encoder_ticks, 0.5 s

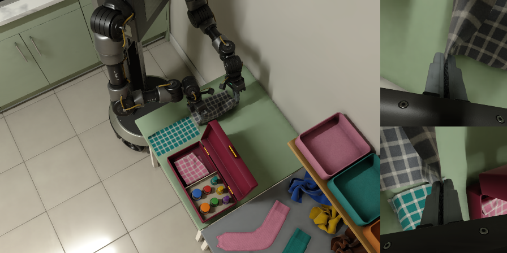R joints 9 21 -44 104 4 -84 -18, 457 -193 105, 39 -13 -91, 79 -47 40, 3. L joints 22 -7 -30 70 -16 -68 -74, 567 -14 106, 35 -22 -91, -78 47 -41, 3. Torso joints 944. Base. Camera 714 -936 1753, -16 37 -91, 89 46 3
2151,2292,1542,3227,2090,1090,1847,3,2303,1974,1708,2846,1868,1276,1205,3,944,0,0,2048

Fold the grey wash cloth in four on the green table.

2154,2300,1463,3232,2117,1090,1900,0,2260,1999,1717,2898,1851,1262,1209,5,944,0,0,2048
